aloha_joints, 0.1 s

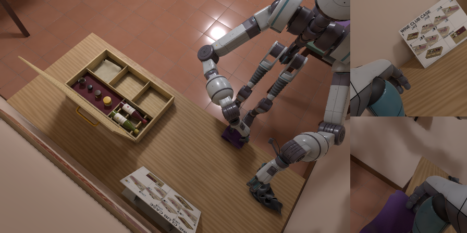R joints 67 32 -55 98 77 -71 -40, 650 -2 841, 0 0 -100, 2 100 0, 58, tips 21 19 153, 30 97 154, 5 97 154. L joints 76 27 -36 88 32 -81 26, 896 170 1025, 8 -1 -100, -99 10 -8, 75, tips 21 -10 153, 30 -105 155, 5 -106 154. Torso joints 482. Base. Camera 1336 -141 2197, -37 -17 -91, -58 81 8
[1.320, 0.472, -0.620, 1.543, 0.562, -1.420, 0.453, 0.63, 0.021, -0.010, 0.153, 0.030, -0.105, 0.155, 0.005, -0.106, 0.154, 1.175, 0.558, -0.954, 1.718, 1.338, -1.244, -0.698, 0.49, 0.021, 0.019, 0.153, 0.030, 0.097, 0.154, 0.005, 0.097, 0.154, 0.482, 0.000, 0.000, 0.000]

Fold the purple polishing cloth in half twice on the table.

[1.320, 0.472, -0.621, 1.542, 0.562, -1.420, 0.452, 0.63, 0.021, -0.010, 0.153, 0.030, -0.105, 0.155, 0.005, -0.105, 0.155, 1.177, 0.558, -0.953, 1.718, 1.341, -1.248, -0.695, 0.49, 0.023, 0.019, 0.153, 0.030, 0.097, 0.155, 0.005, 0.097, 0.154, 0.482, 0.000, 0.000, 0.000]
